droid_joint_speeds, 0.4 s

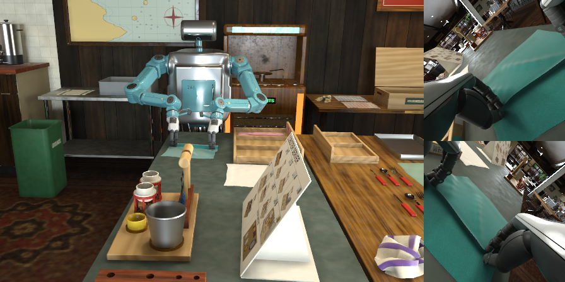R joints 68 25 -80 91 29 -71 68, 566 -80 16, 3 0 -100, 100 6 3, 0, tips 15 32 124, 20 47 124, 4 45 125. L joints 55 24 -61 90 20 -72 55, 582 109 14, 7 0 -100, -100 4 -7, 1, tips 16 -39 123, 21 -52 125, 4 -58 123. Torso joints 324. Base. Camera 2456 213 601, -96 -5 -28, -6 100 1

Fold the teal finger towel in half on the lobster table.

[0.05, 0.01, 0.04, 0.05, 0.06, -0.07, -0.03, 1.00, 0.000, 0.000, 0.000, 0.000, 0.000, 0.000, 0.000, 0.000, 0.000, 0.06, 0.00, 0.04, 0.05, 0.09, -0.11, -0.04, 1.00, 0.000, 0.000, 0.000, 0.000, 0.000, 0.000, 0.000, 0.000, 0.000, 0.001, 0.000, 0.000, 0.000]
